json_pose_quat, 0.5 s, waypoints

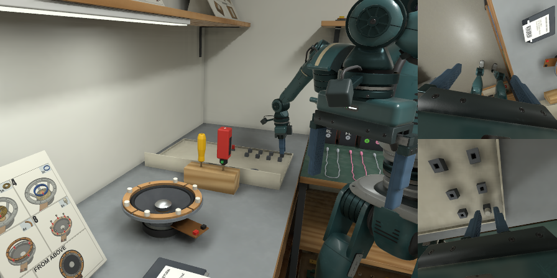R -202 -613 37, -7 10 -99, -81 -59 0, 28. L 457 120 335, 0 0 -100, 0 -100 0, 110. Base. Camera 852 353 524, -53 -79 -30, -83 55 2
{"right": {"position": [-0.202, -0.613, 0.037], "rotation": [0.026, -0.890, 0.451, 0.055], "gripper": 0.028}, "left": {"position": [0.457, 0.120, 0.335], "rotation": [0.000, 1.000, 0.000, 0.000], "gripper": 0.110}, "base": [0.000, 0.000, 0.000]}

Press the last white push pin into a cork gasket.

{"right": {"gripper": 0.000}}
